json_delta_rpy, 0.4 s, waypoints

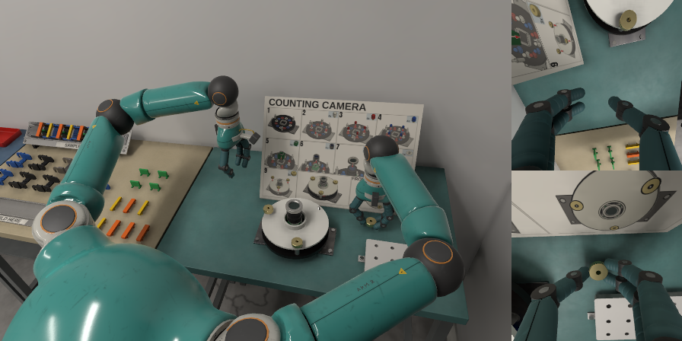R 611 -226 25, 0 0 -100, 35 -94 0, 18, tips 0 -18 145, 12 19 146, -12 16 147. L 512 130 141, 0 0 -100, -100 -8 0, 33, tips 0 26 145, 12 -25 147, -12 -25 147. Base. Camera -59 -406 789, 59 48 -65, 57 -82 -9

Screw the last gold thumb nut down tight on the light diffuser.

{"right": {"position": {"x": -20.7, "y": 43.0, "z": 64.0}, "rotation": {"roll": 0.0, "pitch": -0.2, "yaw": 0.0}, "grip": 0.03, "thumb": {"thumb_x": 0.0, "thumb_y": 9.9, "thumb_z": -3.5}, "index": {"index_x": 0.0, "index_y": -6.8, "index_z": -2.0}, "middle": {"middle_x": 0.0, "middle_y": -8.3, "middle_z": -3.3}}, "left": {"position": {"x": -0.4, "y": -0.2, "z": 1.0}, "rotation": {"roll": 0.0, "pitch": 0.0, "yaw": -0.2}, "thumb": {"thumb_x": 0.0, "thumb_y": 0.3, "thumb_z": 0.1}, "index": {"index_x": 0.0, "index_y": -0.9, "index_z": -0.1}, "middle": {"middle_x": 0.0, "middle_y": 0.3, "middle_z": 0.0}}, "base": {"forward": 0.1, "left": 0.6, "turn_left": 0.0}}
